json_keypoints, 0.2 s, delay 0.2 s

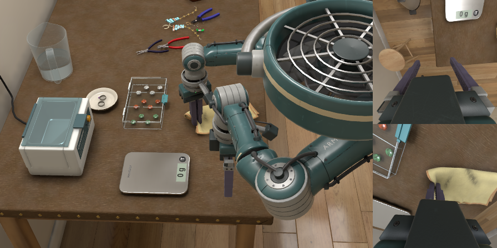R 381 -180 14, -1 0 -100, -90 -43 0, 4. L 292 129 161, 0 0 -100, 0 -100 0, 80. Camera 304 817 1046, 7 -69 -72, -100 -6 -4
{"right": {"points": [381.6, -181.0, 134.2, 391.6, -175.4, 14.2, 370.3, -185.6, 14.3]}, "left": {"points": [291.5, 129.3, 281.0, 291.6, 79.3, 161.0, 291.6, 179.3, 161.0]}}

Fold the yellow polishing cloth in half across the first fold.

{"right": {"points": [343.0, -199.2, 144.6, 384.6, -178.4, 33.2, 362.4, -189.0, 25.9]}, "left": {"points": [290.4, 129.1, 280.6, 290.3, 79.1, 160.6, 290.3, 179.1, 160.6]}}
